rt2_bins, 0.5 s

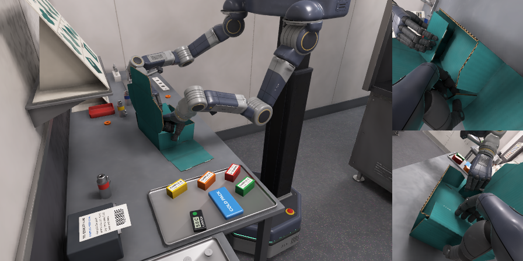R 544 -115 64, -1 23 -97, -6 97 23, 60, tips 15 11 125, 21 85 125, 4 86 125, -13 87 121, -27 89 109. L 559 94 35, 36 0 -93, 1 100 0, 0, tips 15 -36 106, 20 -50 106, 7 -46 62, -10 -43 56, -22 -42 51. Base. Camera 840 926 570, -37 -79 -50, -89 45 -4

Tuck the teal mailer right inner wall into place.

0 133 127 120 110 128 128 123 128 134 127 128 124 128 128 127 128 128 123 128 128 123 128 128 128 128 128 128 128 255 128 128 128 128 128 128 128 128 128 128 128 128 128 128 128 128 128 128
